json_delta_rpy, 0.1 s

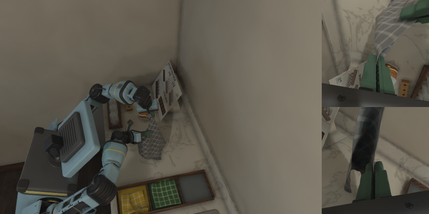R 554 166 302, 81 45 -38, 59 -65 49, 3. L 585 223 385, 27 19 -95, -96 12 -25, 2. Base. Camera 512 -706 1396, 9 70 -71, 99 -12 1

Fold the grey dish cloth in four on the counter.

{"right": {"position": {"x": -2.1, "y": -2.1, "z": -2.8}, "rotation": {"roll": -2.1, "pitch": 0.6, "yaw": 1.1}, "grip": 0.05}, "left": {"position": {"x": -2.3, "y": 3.9, "z": -1.7}, "rotation": {"roll": -2.1, "pitch": -0.4, "yaw": 0.3}, "grip": 0.00}}
